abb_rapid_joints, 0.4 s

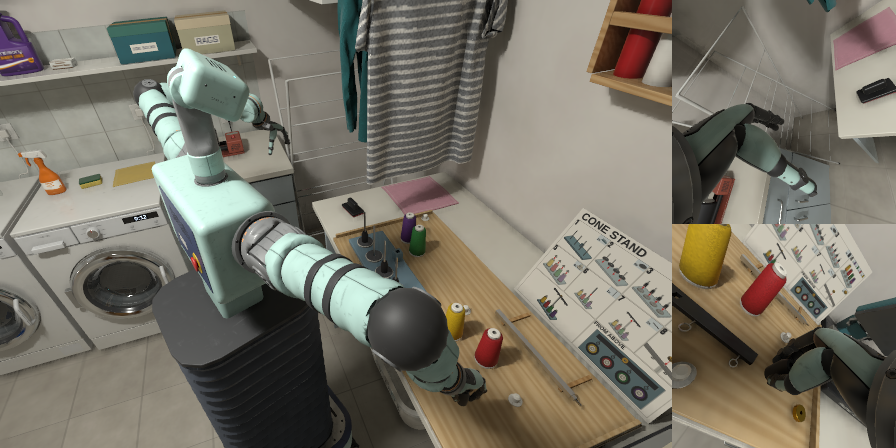R joints 20 112 -80 124 1 -36 138, 252 -519 79, 0 0 -100, 90 -44 0, 15, tips 13 26 105, 21 52 106, 5 55 105. L joints 49 117 -55 127 88 -59 79, 381 441 291, 0 0 -100, -94 -34 0, 81, tips 13 10 103, 18 -89 104, 3 -90 105. Torso joints 362. Base. Camera -172 -702 861, 45 66 -60, 80 -60 -6
T_ROB_R: MoveAbsJ [20.5,112.0,-80.1,124.2,1.3,-36.1,137.9], vmax, fine, tool0;
T_ROB_R: g_MoveTo 15.1;
T_ROB_R: Set_thumb [12.9,25.7,104.6];
T_ROB_R: Set_index [20.8,52.2,105.9];
T_ROB_R: Set_middle [5.2,54.7,105.1];
T_ROB_L: MoveAbsJ [48.9,116.9,-54.9,127.1,87.9,-58.9,79.3], vmax, fine, tool0;
T_ROB_L: g_MoveTo 80.6;
T_ROB_L: Set_thumb [12.7,10.4,103.3];
T_ROB_L: Set_index [17.8,-89.0,104.3];
T_ROB_L: Set_middle [3.4,-89.5,105.2];
Set_torso [361.6];
Set_base [0.0,0.0,0.0];

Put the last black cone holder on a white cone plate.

T_ROB_R: MoveAbsJ [25.6,112.8,-71.2,132.1,21.5,-36.1,111.9], vmax, fine, tool0;
T_ROB_R: g_MoveTo 0.2;
T_ROB_R: Set_thumb [13.8,35.0,102.3];
T_ROB_R: Set_index [19.8,47.3,104.4];
T_ROB_R: Set_middle [5.1,51.3,103.8];
T_ROB_L: Set_thumb [12.7,10.3,103.3];
